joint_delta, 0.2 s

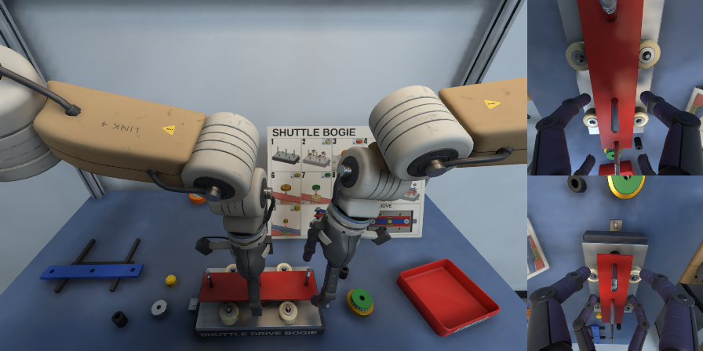R joints 117 19 -106 113 -62 18 7, 346 -92 108, 0 21 -98, -100 -1 0, 66, tips 0 -42 146, 0 41 146. L joints 114 -4 -107 95 -64 19 12, 346 9 78, 1 -9 -100, 100 2 0, 67, tips 0 42 146, 0 -41 147. Torso joints 471. Base. Camera 112 -2 506, 81 -1 -59, -1 -100 0

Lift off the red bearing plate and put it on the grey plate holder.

R470499485503512461494490t500505500i500495500 L501499501500499501502490t500495500i500505500 B500500500
